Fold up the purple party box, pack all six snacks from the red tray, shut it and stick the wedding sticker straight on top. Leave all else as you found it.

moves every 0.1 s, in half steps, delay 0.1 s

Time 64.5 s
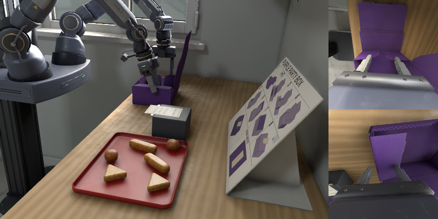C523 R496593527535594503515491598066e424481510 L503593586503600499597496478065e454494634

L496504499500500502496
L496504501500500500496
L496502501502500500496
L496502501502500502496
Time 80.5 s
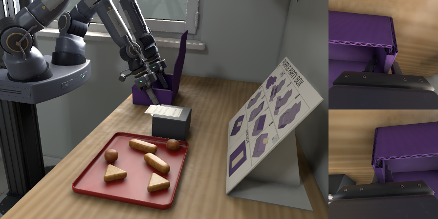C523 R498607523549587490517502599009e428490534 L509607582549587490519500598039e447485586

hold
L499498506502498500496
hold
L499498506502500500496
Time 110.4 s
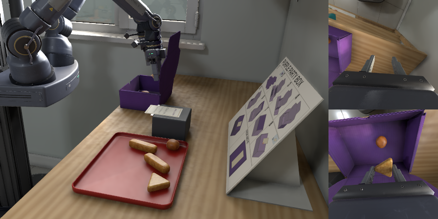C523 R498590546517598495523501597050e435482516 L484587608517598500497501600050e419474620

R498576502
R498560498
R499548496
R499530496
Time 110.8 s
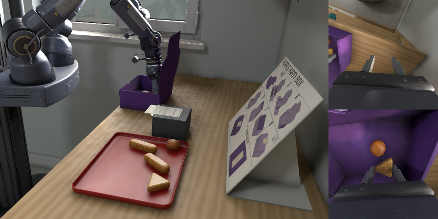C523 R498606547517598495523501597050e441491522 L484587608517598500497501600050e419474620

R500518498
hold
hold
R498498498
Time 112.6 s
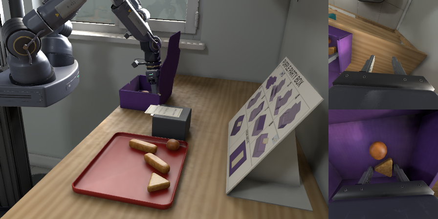C523 R499609546517598495523501597061e443494522 L484587608517598500497501600050e419474620

R500456498
R499420496
R497388492
R491382469502508498500
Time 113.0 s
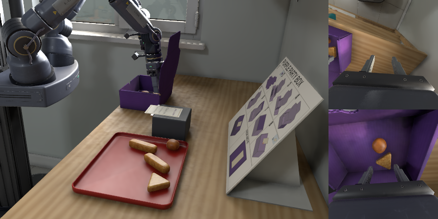C523 R499597546517598495523501597061e439489520 L484587608517598500497501600050e419474620

R480408428504522497500
R471440393504534497500
R466456376505540495500
R463464370505542493500
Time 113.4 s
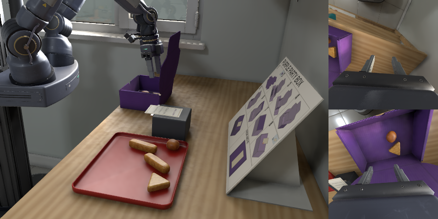C523 R494579529519598494540497592061e428476509 L484587608517598500497501600050e419474620

R461466371503542495500
R462468368503542495500
R470474367503544495500
R487490368505544495500
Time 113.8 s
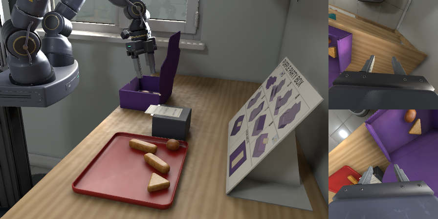C523 R487573502521597492566492575061e416467495 L484587608517598500497501600050e419474620

R509508371505544493500
R530526374503544493500
R546540383503544495500
R555548390503542493500
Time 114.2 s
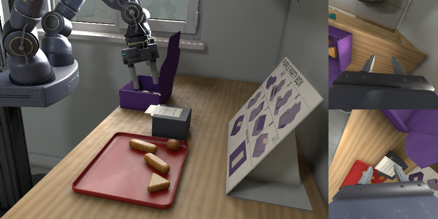C523 R490576474522597488586487549061e416468487 L484587608517598500497501600050e419474620

R557550387503542493500
R555550388505540493500
R551546392505538493500
R544540408503532493500
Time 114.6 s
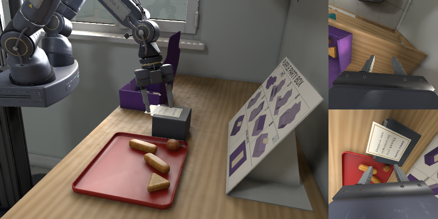C523 R503587450521597485596482519061e431479481 L484587608517598500497501600050e419474620

R531528438501522496500
R517516469500512498500
R509504491500504498500
R502498500
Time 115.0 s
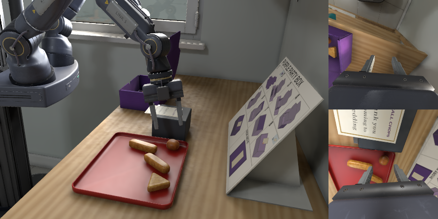C523 R509593438521596483598480505061e439489476 L484587608517598500497501600050e419474620

hold
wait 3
R499498504
hold
hold
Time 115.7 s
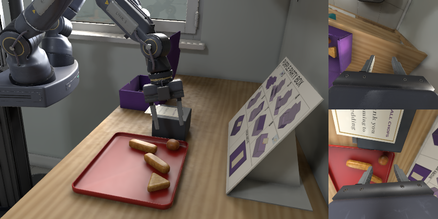C523 R509592438521596483598479505061e440489476 L484587608517598500497501600050e419474620

hold
R498500500498486500500
R498502498496470501500
R497502496494452501500
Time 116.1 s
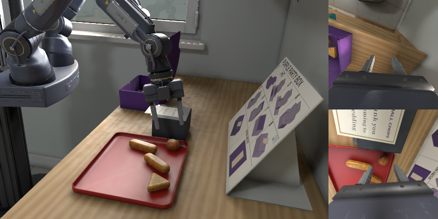C523 R509593439522596483597480509061e439489475 L484587608517598500497501600050e419474620

R500502498494438503500
R500504498492430503500
R500506498492428503500
R500504498494430503500
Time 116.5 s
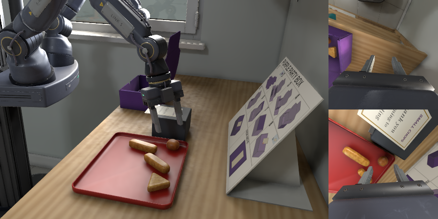C523 R509594438526596489585483550061e436489467 L484587608517598500497501600050e419474620

R499502496492428503500
R499502496492430501500
R500504498492428503500
R500506498492430503500
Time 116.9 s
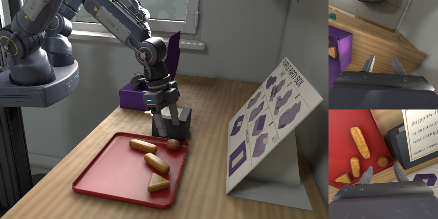C523 R509595437527596498548488587061e433492458 L484587608517598500497501600050e419474620

R500506498492428503500
R500506498492428503500
R502506498492430503500
R502508500492430501500e504534473
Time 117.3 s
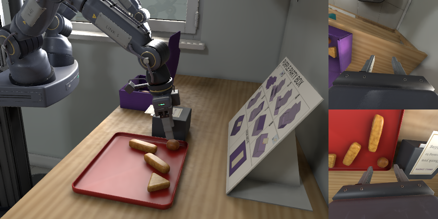C523 R510596436523597506496494600061e432498451 L484587608517598500497501600050e419474620

R500510500492430501500
R500510498492430503500
R502516502492432503500
R505534505494452501500
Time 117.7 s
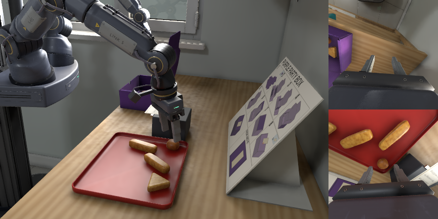C523 R511599436516598512446499584061e433505446 L484587607517598500497501600050e419474620

R505548507498472500497
R505544507500488500500
R503528504
R499512504
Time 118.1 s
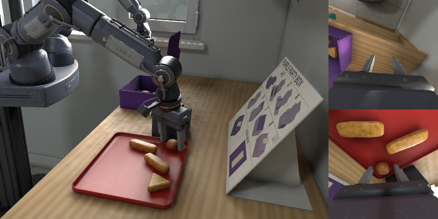C523 R512608437512598513427500569061e437513445 L484587607517598500497501600050e419474620

R496502503498500500497
hold
R498498502500500500497
hold
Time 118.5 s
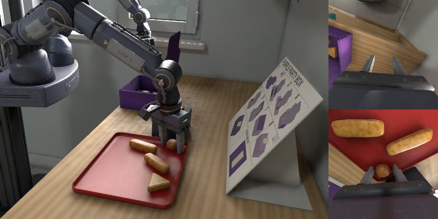C523 R512609437512599512427500568055e438514445 L484587608517598500497501600050e419474620

R498498500500500500497
hold
R498498500500500500497
hold
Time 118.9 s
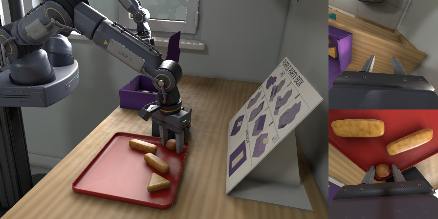C523 R512609437512598513427500568049e438514445 L484587608517598500497501600050e419474620

R498498502500500498497
hold
R498496500500500500497
hold
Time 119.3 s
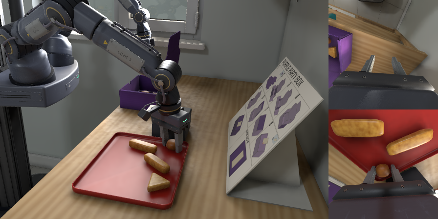C523 R512610437512598513427500568043e438514445 L484587608517598500497501600050e419474620

R498498502500500500497
hold
R498498502500500500497
hold
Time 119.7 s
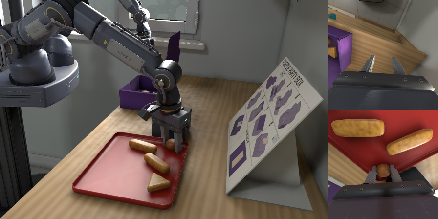C523 R512609437512598513427500568037e438514445 L484587608517598500497501600050e419474620

R498494500
R498476498
R496454499
R496444499
R496448499
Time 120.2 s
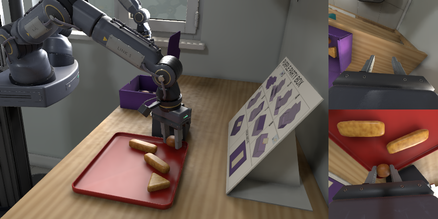C523 R512605437512598513427500568037e437511446 L484587607517598500497501600050e419474620

R498466498
R498488500
hold
hold
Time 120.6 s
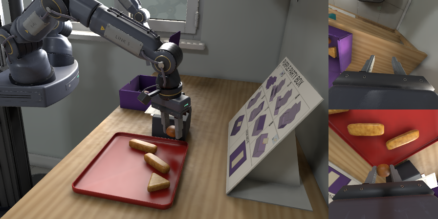C523 R512598436512598513427500568037e435508446 L484587608517598500497501600050e419474620

R489472510500504500500
R479444522500510500500
R457428549500522500500
R438428581500532500500
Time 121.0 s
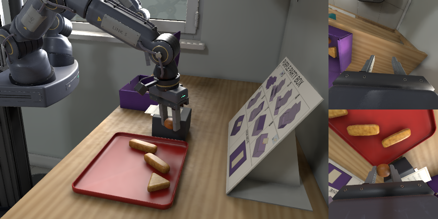C523 R509591439513598512431500573037e432503447 L484587607517598500497501600050e419474620

R437440601500536500500
R445456612500538500500
R455476623500540502500
R463492632500538502500
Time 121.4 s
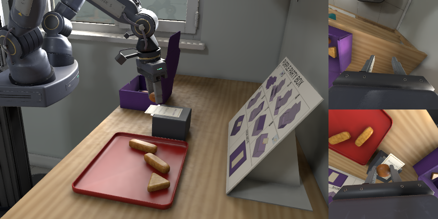C523 R496579462516598508454501589037e421482457 L484587608517598500497501600050e419474620

R469500637500538500500
R471502634500538500500
R470502639502538500500
R468502639502538500500e515488566
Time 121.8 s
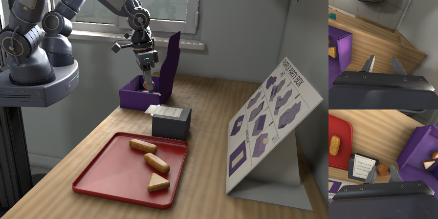C523 R490580491517598503480501598037e419475470 L484587608517598500497501600050e419474620

R469504637500538500500
R469506635500538502500
R468510629502538502500
R469522619502534500500
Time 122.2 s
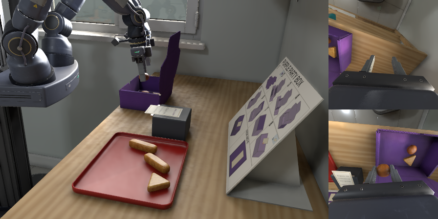C523 R484581520517598498508501600037e423472487 L484587608517598500497501600050e419474620

R477554583502524500500
R490584538
R498590511502504500500
R498578498
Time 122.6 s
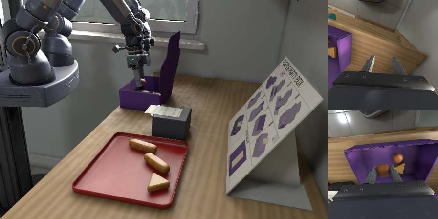C523 R480595535517599496522500597037e429476504 L484587608517598500497501600050e419474620

R498560498
R498548498
R500530498
R500518498
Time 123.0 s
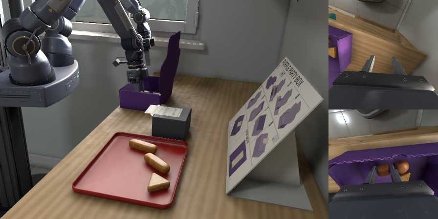C523 R480607535517599496523500597037e436483511 L484587608517598500497501600050e419474620

R500508498
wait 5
R498498498
hold
hold
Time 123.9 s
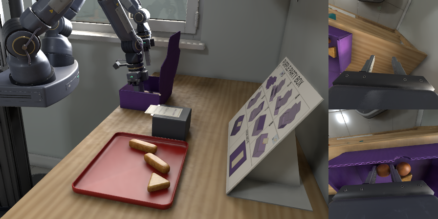C523 R480609535517598496523500597037e438484512 L484587608517598500497501600050e419474620

R498500498498500500511
hold
hold
hold
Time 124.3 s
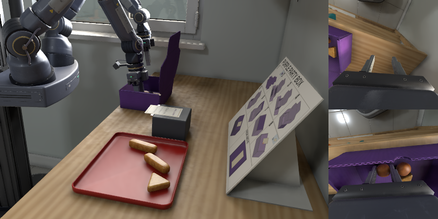C523 R480609535517598496523500597040e438485512 L484587608517598500497501600050e419474620

hold
hold
R498494498
R498472500
R498444500
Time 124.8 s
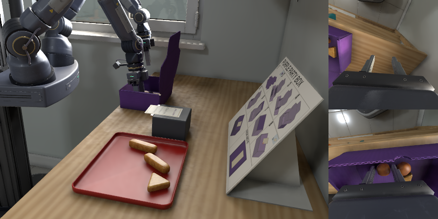C523 R480608535517598495523501597048e438484512 L484587608517598500497501600050e419474620

R500408500
R500390490500502500505e450452441
R501406453500504498500
R505438408499508496511
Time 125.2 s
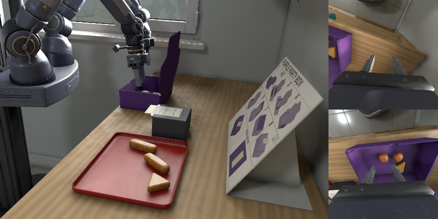C523 R480588533517598496524500597048e429476503 L484587608517598500497501600050e419474620

R509466379497512496500
R509484369497514496513
R511490367497514496500
R513488368497514496506
